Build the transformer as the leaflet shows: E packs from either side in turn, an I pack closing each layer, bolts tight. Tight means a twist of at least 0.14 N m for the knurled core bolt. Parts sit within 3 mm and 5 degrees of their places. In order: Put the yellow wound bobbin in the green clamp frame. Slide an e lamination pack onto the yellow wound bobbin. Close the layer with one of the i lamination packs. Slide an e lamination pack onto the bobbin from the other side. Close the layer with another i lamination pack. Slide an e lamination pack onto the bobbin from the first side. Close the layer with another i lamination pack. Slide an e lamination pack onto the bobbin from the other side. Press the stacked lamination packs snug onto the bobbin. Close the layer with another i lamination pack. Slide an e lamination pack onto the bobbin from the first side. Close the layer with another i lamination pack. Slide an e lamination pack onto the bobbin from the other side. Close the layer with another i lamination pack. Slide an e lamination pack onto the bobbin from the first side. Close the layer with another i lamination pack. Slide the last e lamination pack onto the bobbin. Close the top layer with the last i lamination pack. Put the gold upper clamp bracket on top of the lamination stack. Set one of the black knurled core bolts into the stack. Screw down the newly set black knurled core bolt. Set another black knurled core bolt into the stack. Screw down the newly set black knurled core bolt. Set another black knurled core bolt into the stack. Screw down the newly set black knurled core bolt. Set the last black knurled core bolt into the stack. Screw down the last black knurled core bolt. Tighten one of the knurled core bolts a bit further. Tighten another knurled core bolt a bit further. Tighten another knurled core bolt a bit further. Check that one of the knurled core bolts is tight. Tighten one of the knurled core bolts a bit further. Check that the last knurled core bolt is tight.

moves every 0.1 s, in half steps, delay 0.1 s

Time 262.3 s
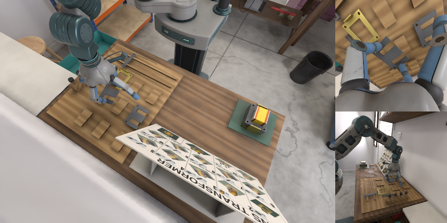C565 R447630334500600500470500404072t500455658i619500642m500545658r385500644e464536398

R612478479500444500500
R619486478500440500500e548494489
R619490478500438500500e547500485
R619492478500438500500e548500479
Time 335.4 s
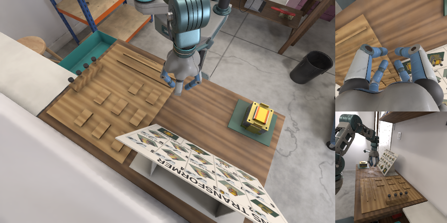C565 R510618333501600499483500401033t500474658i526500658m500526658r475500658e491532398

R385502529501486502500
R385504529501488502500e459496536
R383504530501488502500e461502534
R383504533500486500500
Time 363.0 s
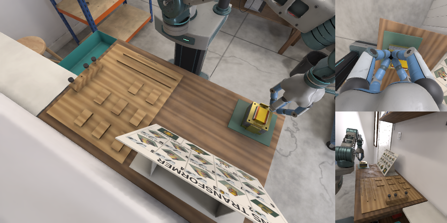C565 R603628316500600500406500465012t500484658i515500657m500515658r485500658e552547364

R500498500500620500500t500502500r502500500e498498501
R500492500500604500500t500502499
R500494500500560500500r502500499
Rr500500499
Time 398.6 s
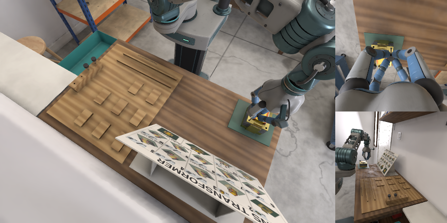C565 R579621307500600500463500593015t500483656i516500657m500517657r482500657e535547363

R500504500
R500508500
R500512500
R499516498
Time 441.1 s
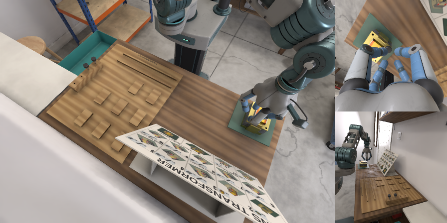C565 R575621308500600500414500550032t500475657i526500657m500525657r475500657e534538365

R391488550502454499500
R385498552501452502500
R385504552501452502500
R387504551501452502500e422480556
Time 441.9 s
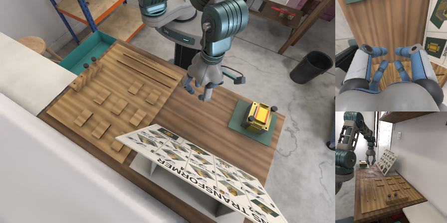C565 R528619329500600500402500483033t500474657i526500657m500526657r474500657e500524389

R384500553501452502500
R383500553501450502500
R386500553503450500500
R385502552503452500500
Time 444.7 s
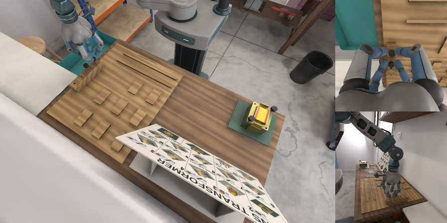C565 R419629379500600500524500403033t500474657i526500657m500526657r474500657e458525426

R503522500
R503514500
hold
hold
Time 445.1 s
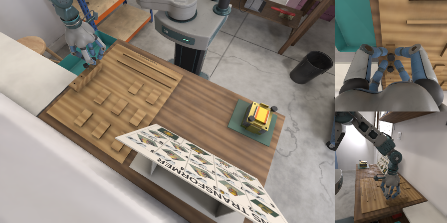C565 R420634379500600500524500403033t500474657i526500657m500526657r474500657e457526424

R500500500
hold
Rt500505500i496500500m500495500r505500500
hold
Rm500495500r505500500
Rt500505500i496500500m500495500r505500500
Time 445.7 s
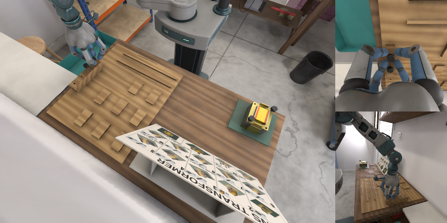C565 R420634379500600500524500403026t500477657i524500657m500523657r477500657e457526424

Rt500505500i496500500m500495500r505500500
Rt500505500i496500500m500495500r502500500
Rt500499500i496500501m500500499r500500499
Rt500499499i496500500m500500499
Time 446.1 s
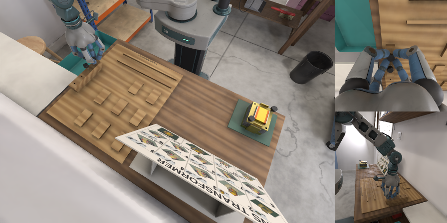C565 R420634379500600500524500403018t500482658i519500657m500519658r480500658e457526424

Ri495500500
Rt500507497i492500496m500489496r510500496
Rt500512495i486500492m500482492r517500492
Rt500513495i485500491m500481491r519500491
Ri485500491
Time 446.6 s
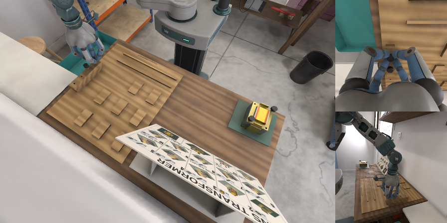C565 R420634379500600500524500403016t500482657i516500657m500518657r481500657e457526424

Ri485500491r518500491
Rt500512494i484500491m500481490r519500491
R500498500r519500490
R500494500i483500490m500480489r520500489
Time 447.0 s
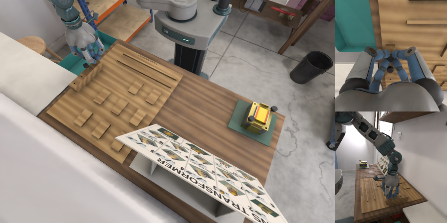C565 R420634379500600500524500403015t500483657i516500657m500518657r481500657e457526424

R500484500t500513493
R500466500m500479488r521500489
R504452499500498500500i482500490
R519444495502490499500m500478487r522500488
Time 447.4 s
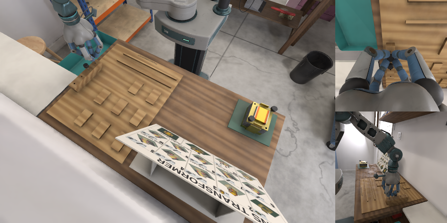C565 R420628379500600499524500403015t500483657i516500657m500518657r481500657e458525426

R538444487502478499500t500514493i481500489m500477487r523500488
R568454476500460500500t500515492i479500488m500475486r524500486
R593468469500446500500
R608480464502438499500
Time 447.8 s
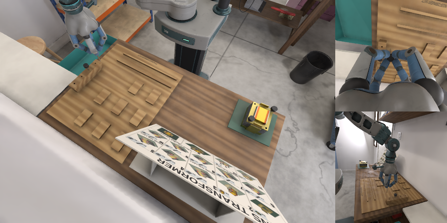C565 R431618375499600499545500411015t500483657i516500657m500517657r481500657e465521430

R612490463502434499500
R612494463500434500500
R613494462500434500500
R613494462502434499500
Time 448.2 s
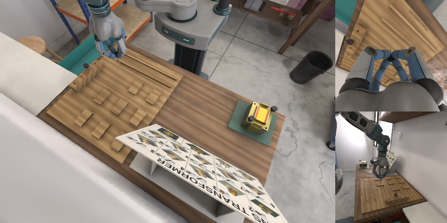C565 R455615367499600500582501442015t500483657i516500657m500517657r481500657e473518430

R613492462500432497500
R615490464500434497500
R613488465500434500500
R612490463500434500500
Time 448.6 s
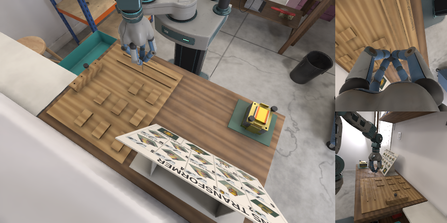C565 R480613359500600500599500489015t500483657i516500657m500517657r481500657e478518426

R612490463500434497500i480500488m501475485
R613490462500434497500
R613490462500434500500
R613492462500434500500e540512444
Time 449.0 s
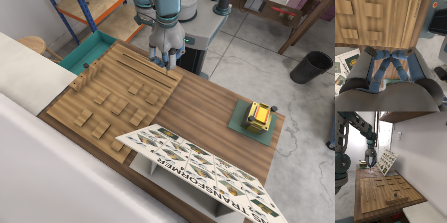C565 R505611351500600500592500538015t500483657i516500656m500517657r481500657e484518416

R613494462500434500500e543516442
R612494463499434498500i481501489m501475485r525501486e549514443
R612494463499434498500m501475485e552514443
R612494463499434498500i481501489m501475485e557518443
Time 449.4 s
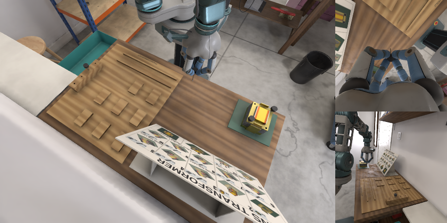C565 R529610343500600500562500578015t500483657i516500657m500517657r481500657e494521404

R612492463499434498500m501475485r524501486
R612490463499434498500m502475485
R612488463500434500500i480501489m502475485
R612488463500436500500t500516492i480501489m502475485
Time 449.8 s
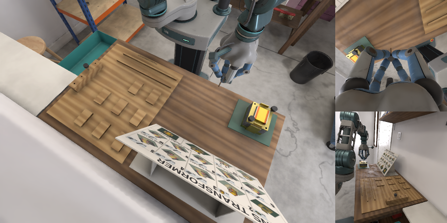C565 R554608335500600500517500599015t500483657i516500657m500517657r482500657e508525391

R612492463499436498500i480501489m502475485
R609498466499438498500i480501489m502475485
R600506468499442498500i480501489m502475485
R579518474499454498500i480501489m502475485r523501487
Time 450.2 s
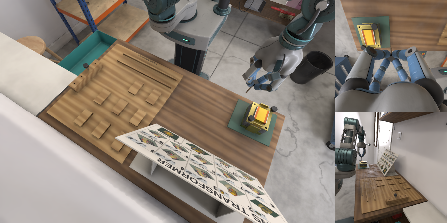C565 R578606328500600501469499595015t500483657i516500657m500517657r482500657e525531379

R556528480499466498500i480501489m502475485r523501487
R530532489499482498500i480501489m502475485r523501487
R512534496499494498500i480501489m503475485r523501487
R503528500497498500500i480501489m503475485r523501487
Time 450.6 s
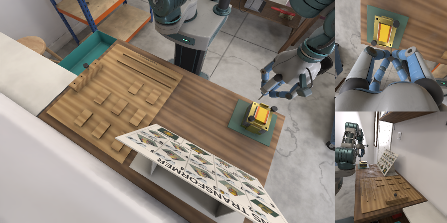C565 R588613324500600501450499586015t500483657i516500657m500517657r482500657e536537373

R498520501i480501489m503475485r523501487
R498510501i480501489m503475485r523501487
Ri480501489m503475485r523501487
Ri480501489m503475485r523501487
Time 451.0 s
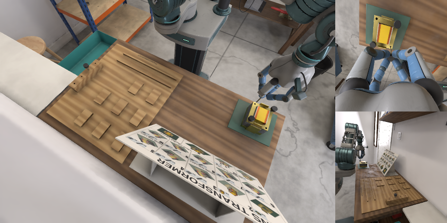C565 R588616324500600500449500586015t500483657i516500657m500517657r482500657e537538373

Rt501516491i480501489m503475485r523501486
R502500499t501516491i481501489m503475485r523501486
R502504499t501516491i481501489m503475484r523501486
R502510499t501516492i480501489m504474485r523501487
R502512499t501516492i480501489m504475485r523501487e500512497
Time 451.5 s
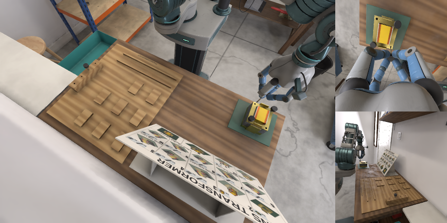C565 R589617324500600500449500586015t500483657i516500657m500517657r482500657e537538373

R502512499t501516492i480501489m504475485r523501487
R500510500t501516491i480501489m504475485r523501487
R500508500t501516491i480501489m504475485r523501487
R499508498t501516492i480501489m504475485r523501487
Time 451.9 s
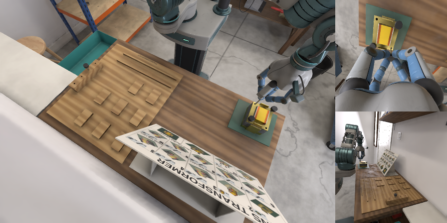C565 R589619324500600500449500586015t500483657i516500657m500517657r482500657e537540372

R499506498t501516492i480501489m504475485r523501487
R500506500t501516492i480501489m504475485r523501487
Rt501516491i480501489m504475485r522501487
R498508501t501516492i480501489m504475485r522501488
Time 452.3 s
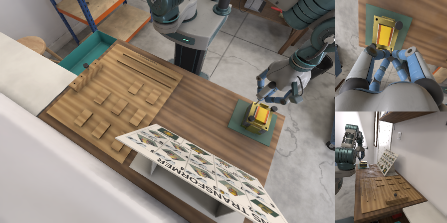C565 R589620323500600500449500586015t500483657i516500657m500517657r482500657e537540372

R498510501t501516492i480501489m504475485r522501488
R500500500500500500500t501516492i480501489m504474485r522501488
R499500498t501516492i480501489m504474485r522501488
Rt501516491i480501488m504474484r522501487
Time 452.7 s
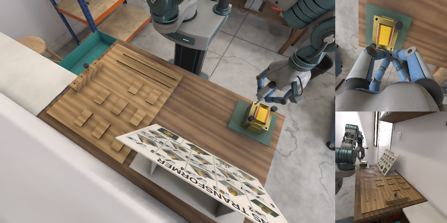C565 R589620324500600499449500586015t500483657i516500657m500517657r482500657e537540372

R498502501t501516491i480501488m504474484r522501487
Rt501516491i480501488m504474484r522501487
Rt501516492i480501489m504474485r522501488
Rt501516492i480501489m505474485r522501488
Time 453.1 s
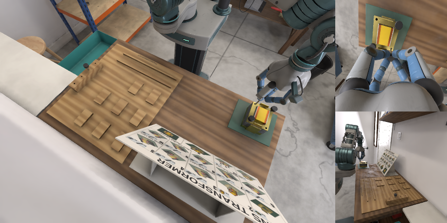C565 R589620323500600500449500586015t500483657i516500657m500517657r482500657e537540372

R498500501t501516492i480501489m505474485r522501488
R498496501t501516491i480501489m505474484r522501488
R498490501t501516491i480501489m505474484r522501488
R500484500t501516491i480501489m505474484r522501488
R500484500t501516491i480501489m505474484r522501488
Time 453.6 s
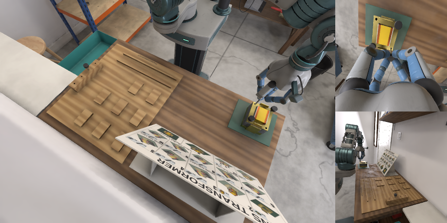C565 R589619324500600500449500586015t500483657i516500657m500517657r482500657e537540372

R500488500t501516491i480501489m505474484r522501488
R500492500t501516492i480501489m505474484r521501488
Rt501516492i480501489m505474484r521501488
Rt501516492i480501489m505474484r521501488
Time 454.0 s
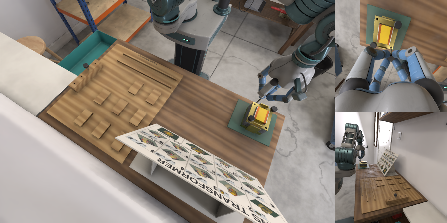C565 R589616324500600500449500586015t500483657i516500657m500517657r482500657e537539373

Rt501516491i480501489m505474484r521501488
Rt501516491i480501489m505474484r521501488
R501502502t501516491i480501489m505474484r521501488
R500506503t501516491i479501489m505474484r521501488
R501510504t501516492i479501489m505474484r521501489
R500512503t501516492i479501489m505474484r521501489
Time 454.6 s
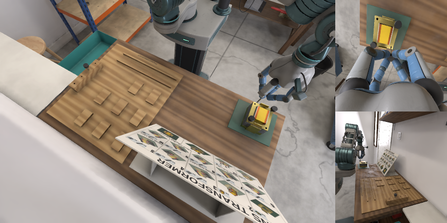C565 R589617324500600500449500586015t500483657i516500657m500517657r482500657e537539373

R498512501t501516491i479501488m505474484r521501488
R500510500t501516491i479501488m505474484r521501488
R500508500t501516491i479501488m506474484r521501488
R500506500t501516491i480501488m506474483r521501488
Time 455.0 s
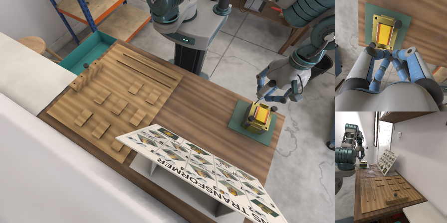C565 R589619324500600500449500586015t500483657i516500657m500517657r482500657e537540373

R500504500t501516491i480501488m506474483r521501488
Rt501516492i480501489m506474484r521501489
R501502502t501516491i481501489m506474484r521501488
R500504500t501516491i481501489m506474484r521501488
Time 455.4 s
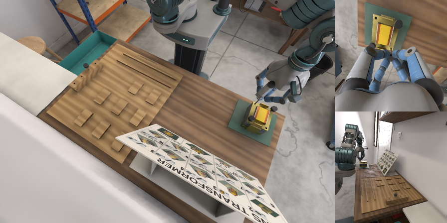C565 R589620324500600500449500586015t500483657i516500657m500517657r482500657e537540372

R497506500502500499500t501516492i481501490m506474484r520501489
R499506498t501516491i480501489m506474484r520501489
R500510500t501516491i480501489m506474484r520501489
R501514502t501516491i480501489m506474484r520501489
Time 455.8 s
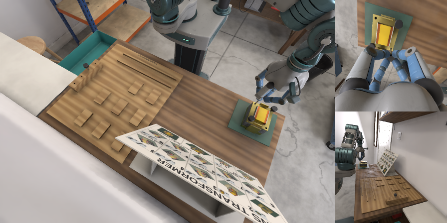C565 R589621324501600500449500586015t500483657i516500657m500517657r482500657e537540372

R500500500500500500500t501516491i482501490m506474484r520501489
R500500500t501516492i483501491m506474484r520501489
Rt501516492i480501489m506474484r520501489
Rt501516492i480501489m506474484r520501489
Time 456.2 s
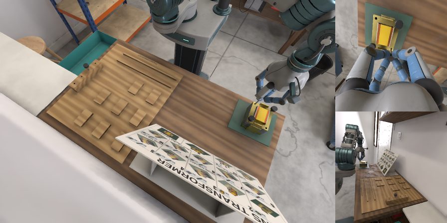C565 R589621324501600500449501586015t500483657i516500657m500517657r482500657e537540372

Rt501516491i480501489m506474484r520501489
Rt502516491i481501490m506474484r520501489
Rt502516491i481501490m506474484r520501489
R500504503501500502500t502516491i481501490m506474484r520501489
Rt502516491i480501489m506474483r520501489
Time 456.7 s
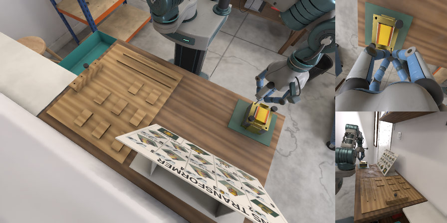C565 R589621324501600500449501586015t500483657i516500657m500517657r482500657e537540372

R500506500t502516491i481501489m506474483r520501489
R500506500t502516492i481501490m507474484r520501489
Rt502516492i482501491m507474484r520501490
R498502501t502516492i482501491m507474484r519501490
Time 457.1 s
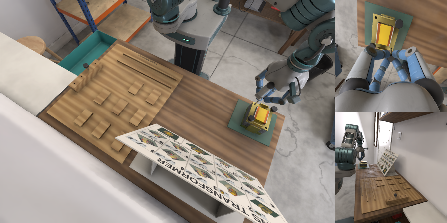C565 R589621324500600500449500586015t500483656i516500657m500517657r482500657e537540372

R500502503t502516491i481501490m507474484r519501489
R500502503t502516491i479501488m507474484r519501489
R501500502t502516491i479501488m507474483r519501489
R502500499t502516492i481501490m507474484r519501490
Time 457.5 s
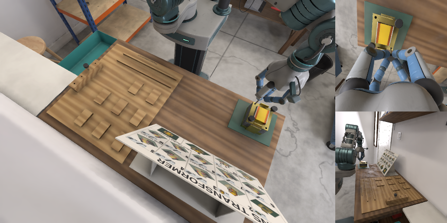C565 R589621325500600500449500586015t500483656i516500657m500517657r482500657e537540372

R502504499t502516492i482501491m507474484r519501490
Rt502516492i481502490m507474484r519501490
R500506500t502516492i481501490m507474484r519501490
Rt502516492i481501490m507474484r519501490
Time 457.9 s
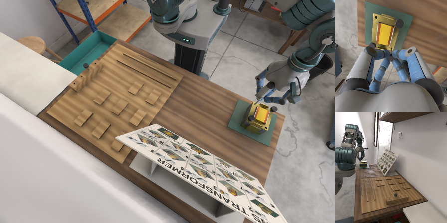C565 R589621324500600500449500586015t500483657i516500657m500517657r482500657e538540372

R500504500t502516492i481502490m507474484r519502490
R497502500t502516492i481501490m507474484r519502490
Rt502516492i481501490m507474484r519502490
R497500500t502516491i480501489m507474484r519502489
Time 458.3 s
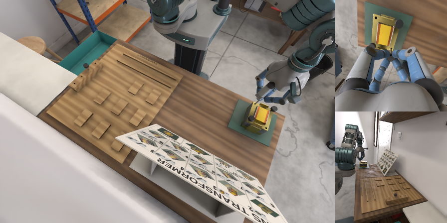C565 R589621324500600500449500586015t500483657i516500657m500517657r482500657e537540372

R496500501t502516491i480501489m507474484r519502489
R496502501t502516491i480501489m507474484r519502489
R498504501t502516492i480502489m507474484r519502490
R501506502t502516492i480502489m507474484r519502490
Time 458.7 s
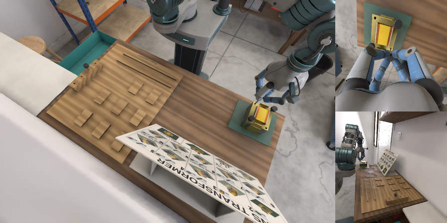C565 R589621324500600500449500586015t500483656i516500657m500517657r482500657e537540372

R500506500t502516492i481502490m507474484r519502490
R500506500t502516492i481502490m507474484r519502490
R500504503t502516492i481502490m507474484r519502490
R501502504t502516491i480502489m507474484r519502490
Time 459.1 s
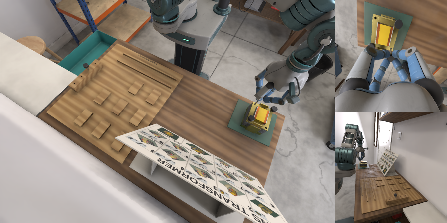C565 R589621324500600500449500586015t500483657i516500657m500517657r482500657e537540372

Rt502516491i480502489m507474484r519502490
R501502504t502516491i480502489m507474484r519502490
R501500504t502516492i481502490m507474484r519502490
R503502503t502516492i481502490m507474484r519502490
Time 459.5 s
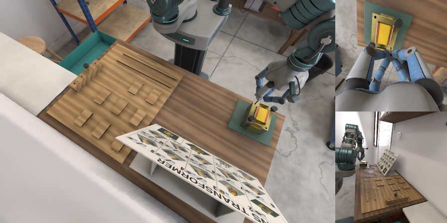C565 R589621325500600500449500586015t500483656i516500657m500517657r482500657e537540372

R501504502t502516492i481502490m507474484r519502490
R500506500t502516492i481502490m507474484r519502490
Rt502516492i481502490m507474484r519502490
Rt502516492i481502490m507474484r519502490
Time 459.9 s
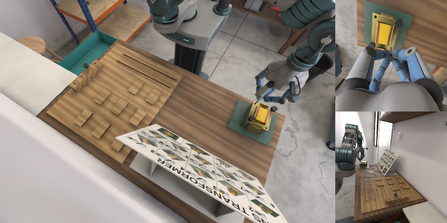C565 R589621325500600500449500586015t500483656i516500657m500517657r482500657e537540372

R500506503t502516492i481502490m507474484r519502490
R498508501t502516492i481502490m507474484r519502490
Rt502516492i481502490m507474484r519502490
Rt502516492i481502490m507474484r519502490
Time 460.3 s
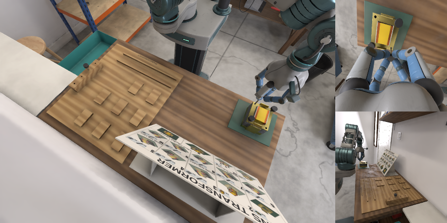C565 R589621325500600500449500586015t500483656i516500657m500517657r482500657e537540373

R500506500500500500500t502516492i481502490m507474484r519502490
R500508500497500500500t502516492i481502490m507474484r519502490
Rt502516492i481502490m507474484r519502490
R500508503498500501500t502516492i481502490m507474484r519502490
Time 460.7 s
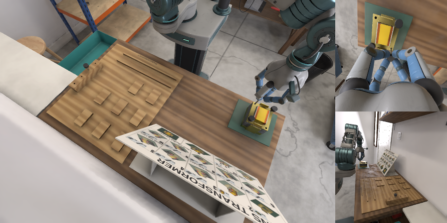C565 R589621325500600498449502586015t500483657i516500657m500517657r482500657e537540373

Rt502516492i481502490m507474484r519502490
R500508500500500500500t502516492i481502490m507474484r519502490
R502506499t502516492i481502490m507474484r519502490
R504502499t502516492i480502489m507474484r519502490
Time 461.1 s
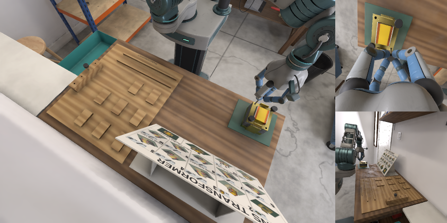C565 R589622325500600498450502586015t500483657i516500657m500517657r482500657e537540374

R501498502t502516492i480502489m507474484r519502490
R498502501t502516491i480502489m507474484r520502489
R500506500t502516491i480502489m507474484r520502489
R500508500498500501500t502516491i480502489m507474484r520502489
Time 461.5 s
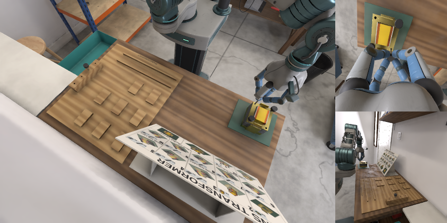C565 R589623325500600498449502586015t500483657i516500657m500517657r482500657e537540373

R500510500t502516491i480502489m507474484r520502489
R500510500t502516491i480502489m507474484r520502489
R500508500t502516491i480502489m507474484r520502489
R500508500t502516492i480502489m507474484r520502489
